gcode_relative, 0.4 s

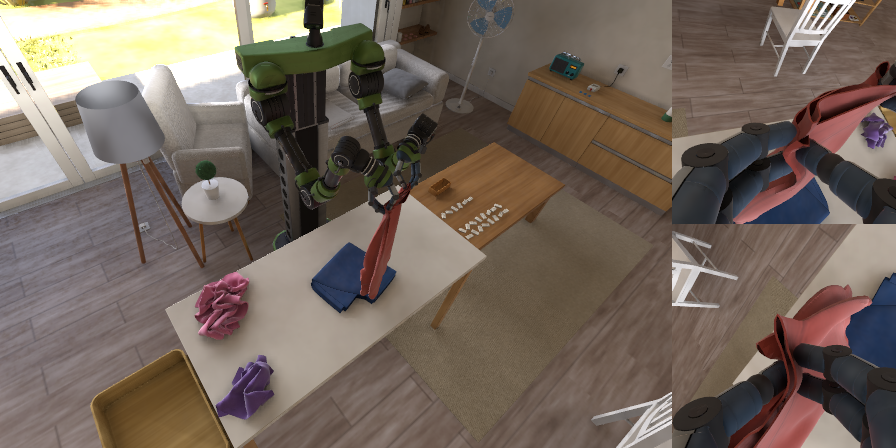R 677 -94 1308, 40 21 -89, -54 -73 -42, 0, tips 0 -1 144, 12 15 145, -12 14 146. L 618 40 1301, 70 -37 -61, -25 -93 27, 0, tips 0 16 143, 12 0 145, -12 1 145. Base. Camera 1282 -689 2140, -56 36 -75, 50 87 5

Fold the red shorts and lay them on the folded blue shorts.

T1 G91 G1 X35.1 Y14.5 Z-1.9 A0.6 B-3.6 C-0.5 S0.2
T2 G91 G1 X36.3 Y15.6 Z-2.8
